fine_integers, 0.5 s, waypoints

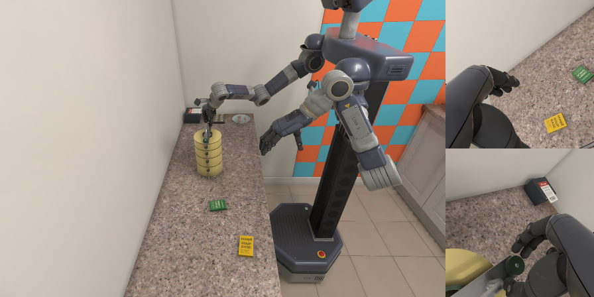R 602 -82 256, 0 0 -100, 50 -87 0, 34, tips 15 22 124, 23 71 125, 7 71 125, -10 40 66, -22 39 60. L 321 401 434, 0 0 -100, -100 0 0, 96, tips 15 12 123, 21 -106 124, 4 -106 125, -13 -107 122, -28 -104 102. Base. Camera 474 1012 872, 4 -81 -58, -100 -3 -3
60218,-8247,25627,-30356,-8079,-69,3415,1476,2199,12394,2350,7094,12491,657,7136,12484,-985,4036,6576,-2154,3899,5972,32074,40104,43440,22195,-22176,2,9600,1502,1200,12308,2111,-10567,12423,399,-10620,12530,-1255,-10690,12154,-2815,-10437,10222,0,0,0

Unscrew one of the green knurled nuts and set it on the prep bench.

60203,-8263,25667,-30417,-7873,-49,2612,1476,2599,12394,2350,6694,12491,657,6736,12484,-985,4033,6536,-2129,3936,5904,32062,40057,43457,22188,-22173,1,9600,1502,1200,12308,2111,-10567,12423,399,-10620,12530,-1254,-10690,12154,-2815,-10437,10222,6,7,0
